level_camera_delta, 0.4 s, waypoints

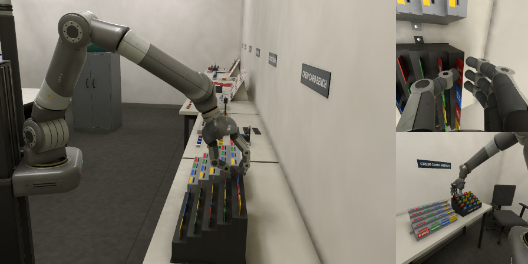R 133 398 1070, 45 89 -4, 89 -45 -7, 11, tips 0 -18 175, 30 16 178, 0 16 178, -30 16 178. Base. Camera 567, 1 26 97, 100 -2 0

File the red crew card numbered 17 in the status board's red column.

R500501500500500500491t500505500i500495500m500495500r500495500 B500500500
